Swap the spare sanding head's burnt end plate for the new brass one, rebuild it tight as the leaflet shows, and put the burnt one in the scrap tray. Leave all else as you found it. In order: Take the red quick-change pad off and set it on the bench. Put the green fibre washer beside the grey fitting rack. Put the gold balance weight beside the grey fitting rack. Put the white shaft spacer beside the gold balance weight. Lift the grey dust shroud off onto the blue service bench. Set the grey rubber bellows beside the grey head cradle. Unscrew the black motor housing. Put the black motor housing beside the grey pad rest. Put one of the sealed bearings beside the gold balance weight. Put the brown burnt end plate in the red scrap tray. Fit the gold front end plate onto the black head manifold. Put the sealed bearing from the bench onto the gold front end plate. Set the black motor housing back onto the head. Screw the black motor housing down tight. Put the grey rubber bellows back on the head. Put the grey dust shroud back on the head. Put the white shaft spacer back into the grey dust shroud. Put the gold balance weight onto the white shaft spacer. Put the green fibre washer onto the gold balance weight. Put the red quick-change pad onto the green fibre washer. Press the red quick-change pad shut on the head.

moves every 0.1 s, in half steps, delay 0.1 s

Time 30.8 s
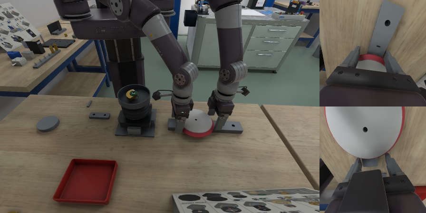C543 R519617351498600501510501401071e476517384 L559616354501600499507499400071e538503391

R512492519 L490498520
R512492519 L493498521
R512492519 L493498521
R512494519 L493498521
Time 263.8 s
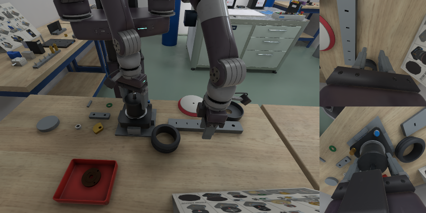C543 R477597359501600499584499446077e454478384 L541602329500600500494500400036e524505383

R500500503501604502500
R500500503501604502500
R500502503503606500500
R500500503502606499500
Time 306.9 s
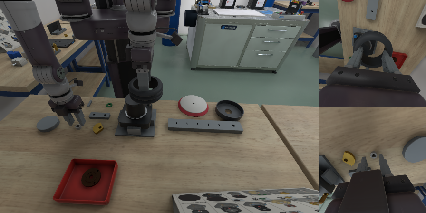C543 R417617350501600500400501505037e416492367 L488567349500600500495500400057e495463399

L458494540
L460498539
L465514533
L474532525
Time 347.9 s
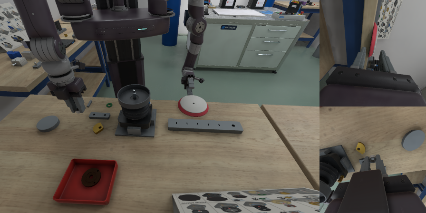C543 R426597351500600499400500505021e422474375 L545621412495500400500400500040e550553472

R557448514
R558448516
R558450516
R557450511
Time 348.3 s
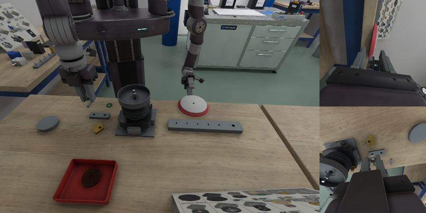C543 R438586354500600499400500505021e428466382 L545621412495500400500400500040e550553472

R560454509
R568460506
R573474506
R576484504
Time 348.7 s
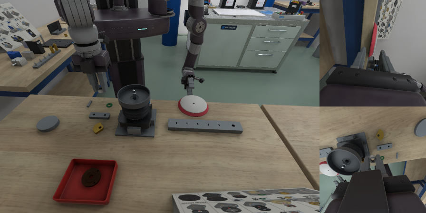C543 R451577356500600499400500505021e434460388 L545621412495500400500400500040e550553472

R579492507
R577494511
R569498514
R558502513
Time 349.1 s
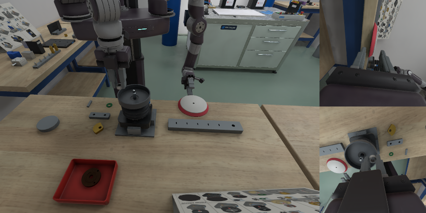C543 R468574357499600500400499505021e443461390 L545621412495500400500400500040e550553472

R536512510
R515522503
R503516500
hold
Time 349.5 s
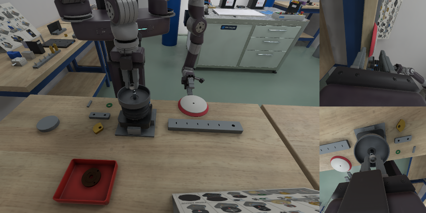C543 R476577359500600500400500505021e448464390 L545621412495500400500400500040e550553472

hold
hold
hold
hold
R498500501
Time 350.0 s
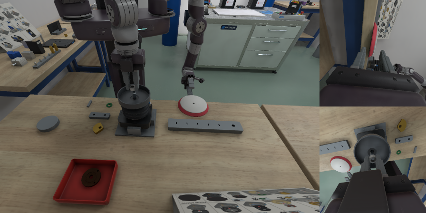C543 R477578359500600500400500505021e448465390 L545621412495500400500400500040e550553472

R498502501
hold
R498500501
R498500501
R498504501
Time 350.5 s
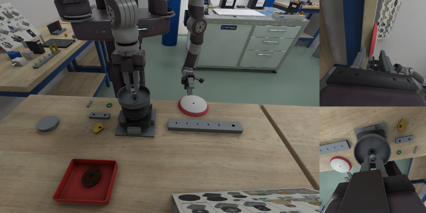C543 R477578359500600500400500505021e449465390 L545621412495500400500400500040e550553472

R499506498
R499506498
R499506498
R499506498
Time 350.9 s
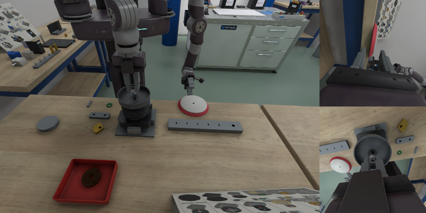C543 R477579359500600500400500505021e449466389 L545621412495500400500400500040e550553472

R498506501
R498508501
R497510502
R497508502
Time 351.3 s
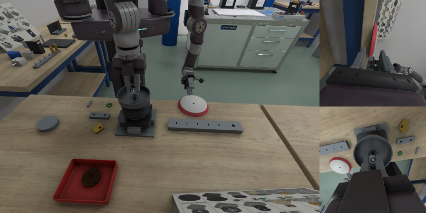C543 R477581359500600500400500505021e450467389 L545621412495500400500400500040e550553472

R497508502
R497510500
R499510498
R498508501
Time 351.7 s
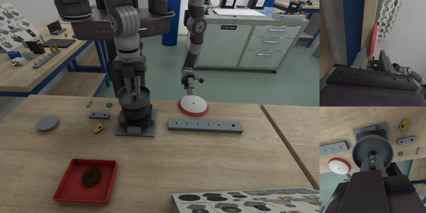C543 R477583359500600500400500505021e450468388 L545621412495500400500400500040e550553472

R498508501
R498508501
R500508500
R500508500
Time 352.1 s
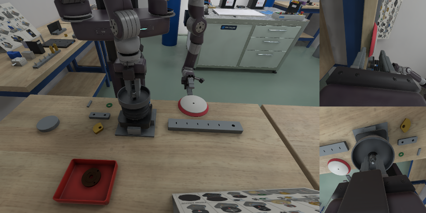C543 R477585359500600500400500505021e451470388 L545621412495500400500400500040e550553472

R500506500
R499504498
R499504498
R499504498
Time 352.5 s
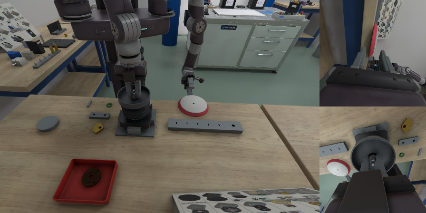C543 R477587359500600500400500505021e452471387 L545621412495500400500400500040e550553472

R497504500
R497504500
R497504500
R497504500
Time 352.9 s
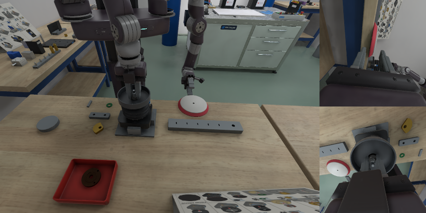C543 R477588359500600500400500505021e452472387 L545621412495500400500400500040e550553472

hold
hold
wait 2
R497502500500500500516
hold
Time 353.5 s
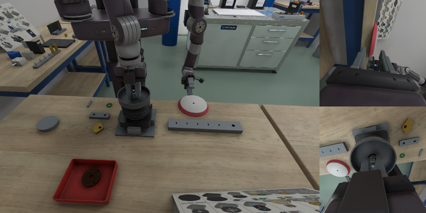C543 R477588359500600500400500505021e452472386 L545621412495500400500400500040e550553472

hold
hold
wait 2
R497490502
R497472502500498500504
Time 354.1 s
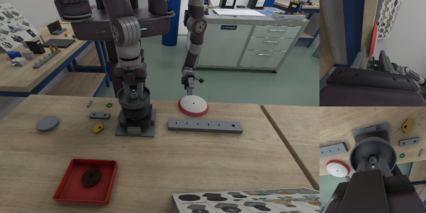C543 R477589359500600500400500505037e452472386 L545621412495500400500400500040e550553472

R493452501
R485436497
R464444493501500502505
R437468488
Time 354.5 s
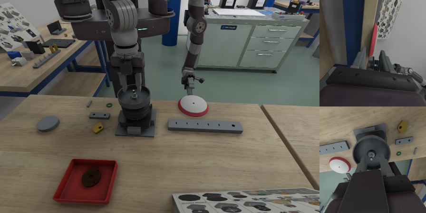C543 R475578358500600500400500504046e449466389 L545621412495500400500400500040e550553472

R424488483500500500504
R420496482
R420502481501500502505
R420510481
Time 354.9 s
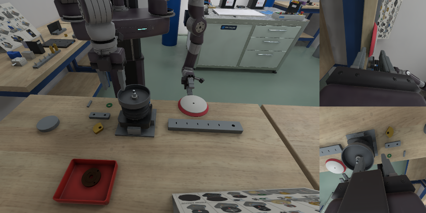C543 R460575355501600500400501504055e439461389 L545621412495500400500400500040e550553472

R428528483
R438548485
R448562485498500501500
R451568485
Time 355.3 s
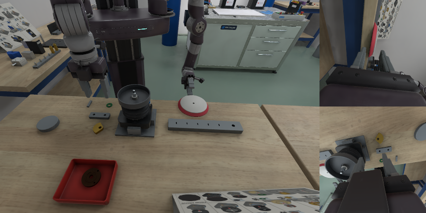C543 R446583351500600501400500504055e433464383 L545621412495500400500400500040e550553472

R456570486
R463572488
R474576492
R486578495
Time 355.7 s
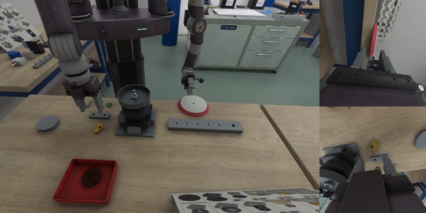C543 R438598348500600501400500504055e430475375 L545621412495500400500400500040e550553472

R496576498
R497570500
R497558500
R497546502
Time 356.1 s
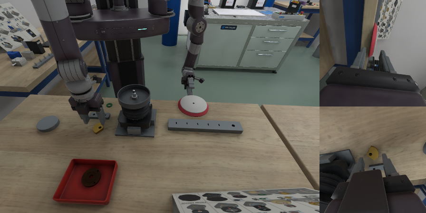C543 R437613348500600501400500504055e431488368 L545621412495500400500400500040e550553472

R498530504
R498514504
hold
hold
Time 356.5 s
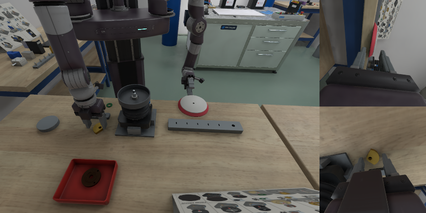C543 R437619348500600500400500504055e431495367 L545621412495500400500400500040e550553472

hold
hold
R498504501500500500503
R500510503
R500512503500500500495
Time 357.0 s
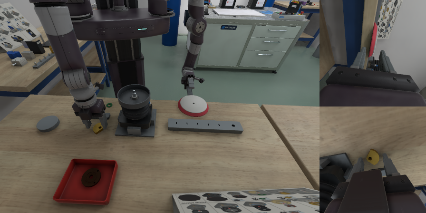C543 R437620348500600500400500504058e431495367 L545621412495500400500400500040e550553472

R498510501
R498510501
R498510501
R498506501
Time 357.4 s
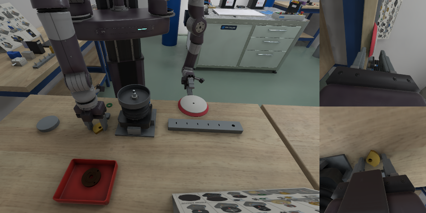C543 R437622348500600500400500504053e432497366 L545621412495500400500400500040e550553472

hold
hold
R497498502500500500460
R497498502500500500460
R498498501500500500460
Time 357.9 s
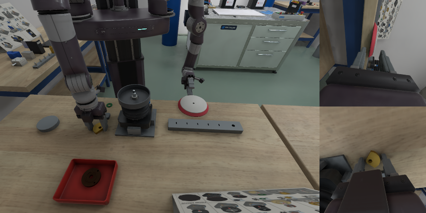C543 R437623348500600500400500504048e432498366 L545621412495500400500400500040e550553472

R500500500499500498490
R498498501499500498490
R498498501500500500490
hold
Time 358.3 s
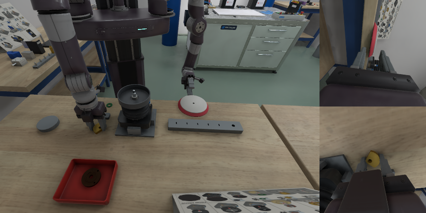C543 R437623349500600500400500504040e432498366 L545621412495500400500400500040e550553472

hold
hold
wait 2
R498482501
R497460500
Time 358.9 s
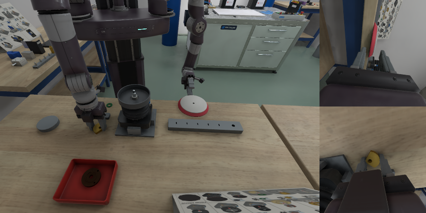C543 R437623348500600500400500504040e432498366 L545621412495500400500400500040e550553472

R498440501
R498428504
R500424503
R498424501502502499500
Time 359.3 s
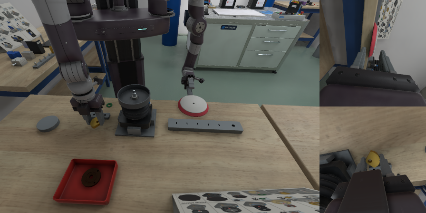C543 R437612348500600500400500504040e431488369 L545621412495500400500400500040e550553472

R501424502
R504422502
R516428505
R528432506
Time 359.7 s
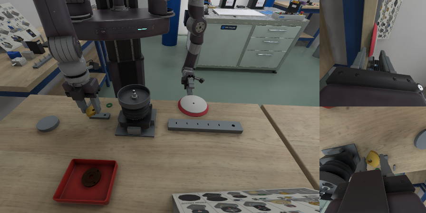C543 R438595349500600500400500505040e429474375 L545621412495500400500400500040e550553472

R536434507
R545436508
R553446512
R558458516
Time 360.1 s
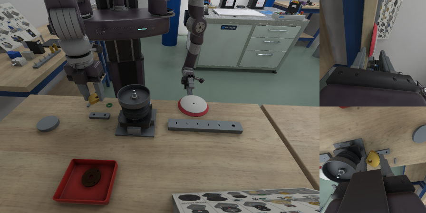C543 R445581350500600500400500505040e432464382 L545621412495500400500400500040e550553472

R563474519
R566486522
R568492523
R568494523
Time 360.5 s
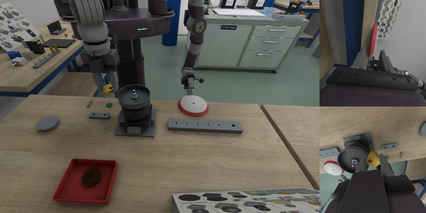C543 R457576353500600500400500505040e438461388 L545621412495500400500400500040e550553472

R564496524
R556502520
R535514513
R515524506
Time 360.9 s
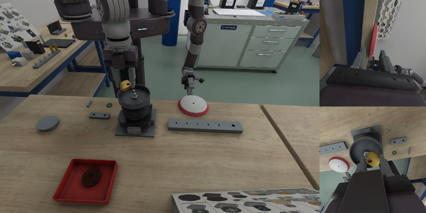C543 R472575359500600500400500505040e446462390 L545621412495500400500400500040e550553472

R504518502
hold
hold
hold
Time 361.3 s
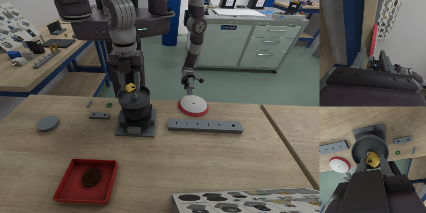C543 R475579359500600500400500505040e448464389 L545621412495500400500400500040e550553472

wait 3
R497498500
R497500500
hold
hold
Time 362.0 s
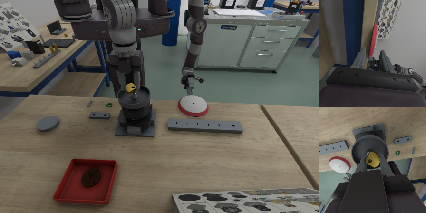C543 R475579359500600500400500505040e448465389 L545621412495500400500400500040e550553472

R497502500
R498504501
R498506501
R498504501
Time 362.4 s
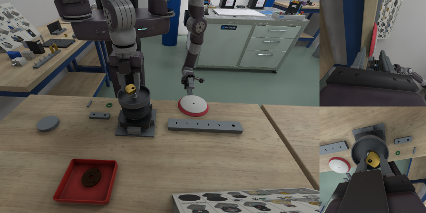C543 R475580359500600500400500505040e448465389 L545621412495500400500400500040e550553472

R498504501
R500506500
R499506498
R497504500
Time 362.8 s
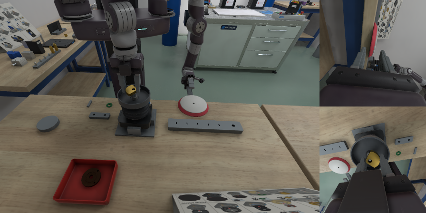C543 R475581359500600500400500505040e449466388 L545621412495500400500400500040e550553472

R497504500
R498506501
R498508501
R497498500
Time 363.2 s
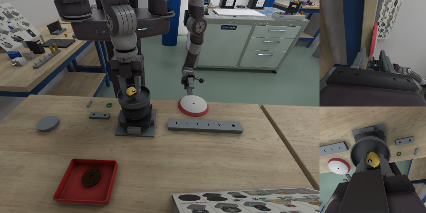C543 R475583359500600500400500505040e449467388 L545621412495500400500400500040e550553472

R497492500
hold
hold
hold
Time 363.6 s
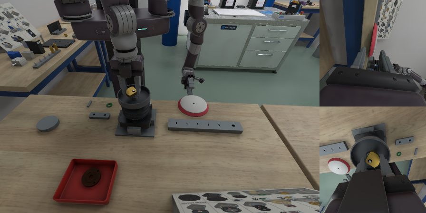C543 R475582359500600500400500505040e449467388 L545621412495500400500400500040e550553472

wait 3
R497498502
R497500502
R497502502
hold
R498500501
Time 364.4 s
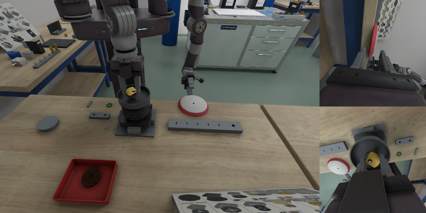C543 R475583359500600500400500505040e449467388 L545621412495500400500400500040e550553472

R498502501
hold
R496502501
R496504501
